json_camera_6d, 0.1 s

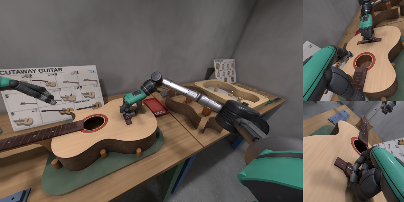R -108 72 494, -28 86 42, -85 -2 -53, 0, tips 17 39 105, 18 60 108, 6 43 75, -10 40 66, -22 39 60. L -339 36 275, 21 78 58, -51 60 -62, 96, tips 15 12 123, 21 -106 124, 4 -106 125, -13 -107 122, -28 -104 102. Base. Camera 1301, 6 -84 -54
{"right": {"position": [-0.108, 0.072, 0.494], "rotation": [0.453, 0.507, -0.733, -0.846, -0.017, -0.534], "gripper": 0.000, "thumb": [0.017, 0.039, 0.105], "index": [0.018, 0.060, 0.108], "middle": [0.006, 0.043, 0.075], "ring": [-0.010, 0.040, 0.066], "little": [-0.022, 0.039, 0.060]}, "left": {"position": [-0.339, 0.036, 0.275], "rotation": [0.836, 0.167, -0.523, -0.508, 0.598, -0.620], "gripper": 0.096, "thumb": [0.015, 0.012, 0.123], "index": [0.021, -0.106, 0.124], "middle": [0.004, -0.106, 0.125], "ring": [-0.013, -0.107, 0.122], "little": [-0.028, -0.104, 0.102]}, "base": [0.000, 0.000, 0.000]}

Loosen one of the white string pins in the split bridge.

{"right": {"position": [-0.109, 0.075, 0.494], "rotation": [0.454, 0.503, -0.735, -0.846, -0.016, -0.534], "gripper": 0.000, "thumb": [0.018, 0.042, 0.103], "index": [0.019, 0.053, 0.104], "middle": [0.006, 0.043, 0.073], "ring": [-0.010, 0.040, 0.065], "little": [-0.021, 0.039, 0.059]}, "left": {"position": [-0.339, 0.036, 0.276], "rotation": [0.836, 0.166, -0.523, -0.507, 0.598, -0.620], "gripper": 0.096, "thumb": [0.015, 0.012, 0.123], "index": [0.021, -0.106, 0.124], "middle": [0.004, -0.106, 0.125], "ring": [-0.013, -0.107, 0.122], "little": [-0.028, -0.104, 0.102]}, "base": [0.000, 0.000, 0.000]}
